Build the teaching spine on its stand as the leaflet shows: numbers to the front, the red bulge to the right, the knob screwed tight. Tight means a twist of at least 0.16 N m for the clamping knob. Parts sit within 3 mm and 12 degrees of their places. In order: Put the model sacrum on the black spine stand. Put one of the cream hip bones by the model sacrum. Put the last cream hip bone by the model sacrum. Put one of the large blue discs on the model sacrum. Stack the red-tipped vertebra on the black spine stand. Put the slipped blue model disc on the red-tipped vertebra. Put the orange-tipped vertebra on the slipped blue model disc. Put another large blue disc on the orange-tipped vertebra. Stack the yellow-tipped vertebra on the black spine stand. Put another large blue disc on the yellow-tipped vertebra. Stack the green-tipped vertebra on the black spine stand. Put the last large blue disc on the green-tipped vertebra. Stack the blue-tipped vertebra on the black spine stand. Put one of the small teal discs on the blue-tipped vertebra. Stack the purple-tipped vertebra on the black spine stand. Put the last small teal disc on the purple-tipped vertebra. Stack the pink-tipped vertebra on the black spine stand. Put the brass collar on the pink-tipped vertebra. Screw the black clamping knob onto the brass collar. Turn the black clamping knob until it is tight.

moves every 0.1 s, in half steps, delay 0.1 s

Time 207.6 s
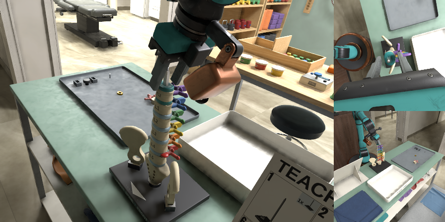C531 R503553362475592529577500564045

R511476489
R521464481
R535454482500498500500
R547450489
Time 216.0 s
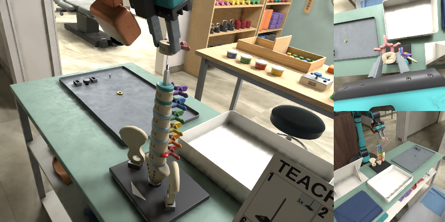C531 R503538373527592529571501430038

R501498448498516500500
R500502474
hold
hold
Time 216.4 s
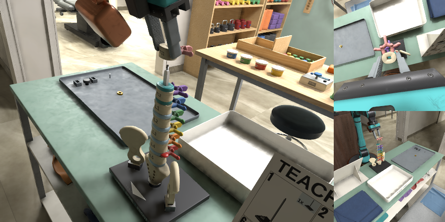C531 R503536362530592524562501421038

hold
hold
hold
R498498500
R496498500
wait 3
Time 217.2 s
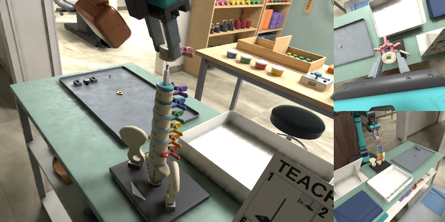C531 R503537361530592524562501421038

R498500500
R500502500
R500508500
R500514500
R498524500
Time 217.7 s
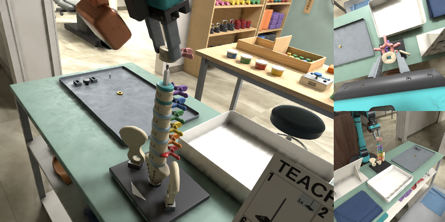C531 R504538362530592524562501421038

R498530500
R498534500
R498534500
R498536498
